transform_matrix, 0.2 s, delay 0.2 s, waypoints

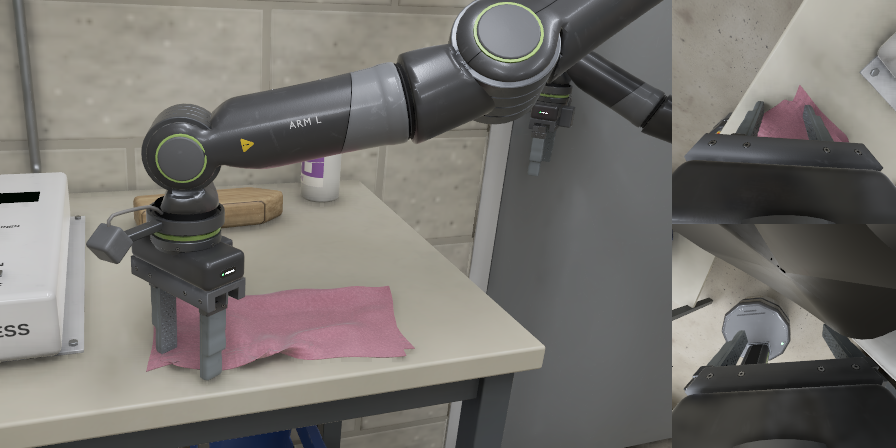R 325 -234 855, 0 0 -100, 0 -100 0, 110. L 500 634 834, 1 1 -100, 98 -22 0, 56. Camera 129 1099 1207, 40 -84 -37, -89 -44 6
right matrix: 1.000 0.000 -0.001 0.325 0.000 -1.000 -0.002 -0.234 -0.001 0.002 -1.000 0.855; gripper: 0.110
left matrix: 0.216 0.976 0.005 0.500 0.976 -0.216 0.007 0.634 0.008 0.004 -1.000 0.834; gripper: 0.056

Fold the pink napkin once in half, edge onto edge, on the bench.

right matrix: 1.000 0.000 -0.001 0.325 0.000 -1.000 -0.001 -0.234 -0.001 0.001 -1.000 0.855
left matrix: 0.215 0.977 0.008 0.500 0.977 -0.215 0.001 0.634 0.003 0.007 -1.000 0.831; gripper: 0.066
